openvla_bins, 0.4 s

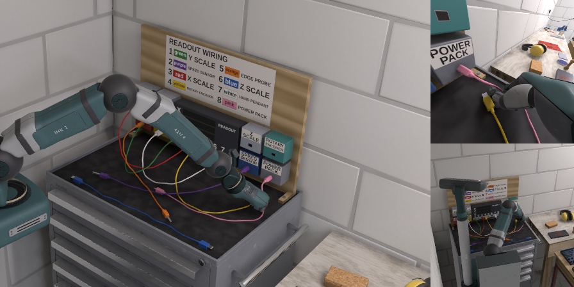R 122 195 1976, 4 51 86, 89 38 -27, 0, tips 49 57 111, 21 43 118, 5 40 64. Base. Camera 1118, 6 -87 -48

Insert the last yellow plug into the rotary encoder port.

122 124 136 147 146 151 0 128 128 128 128 128 128 128 128 128 128 128 128
